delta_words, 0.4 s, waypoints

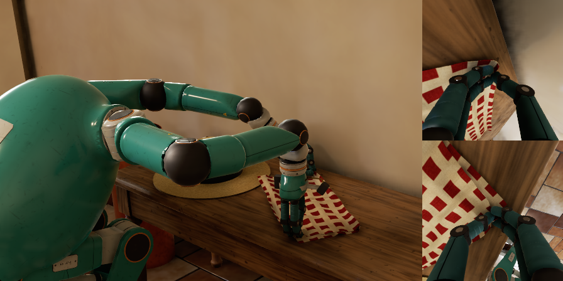R 137 763 1468, 0 100 0, -46 0 -89, 0, tips 0 -6 147, 12 5 147, -12 6 148. L 214 754 1811, 66 74 -10, 75 -65 11, 0, tips 0 5 147, 12 -7 148, -12 -6 148. Camera 1243, -3 34 94, 100 8 0

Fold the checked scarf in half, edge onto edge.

R right 2 up 3 near 1t500512494i500492497m500488495 Lt500492497i500506498m500508497
